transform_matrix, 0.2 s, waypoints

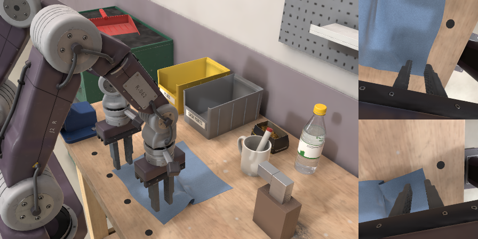R 343 -178 926, 1 0 -100, -100 -9 -1, 28. L 325 13 927, 0 0 -100, -100 -9 0, 28. Camera 43 -729 1582, 45 71 -55, 85 -53 0
right matrix: 0.088 -0.996 0.009 0.343 -0.996 -0.088 0.001 -0.178 0.000 -0.009 -1.000 0.926; gripper: 0.028
left matrix: 0.089 -0.996 0.002 0.325 -0.996 -0.089 -0.002 0.013 0.002 -0.002 -1.000 0.927; gripper: 0.028

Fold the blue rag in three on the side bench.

right matrix: 0.088 -0.996 0.008 0.344 -0.996 -0.088 0.001 -0.178 0.000 -0.008 -1.000 0.919
left matrix: 0.089 -0.996 0.001 0.325 -0.996 -0.089 -0.001 0.014 0.002 -0.001 -1.000 0.921
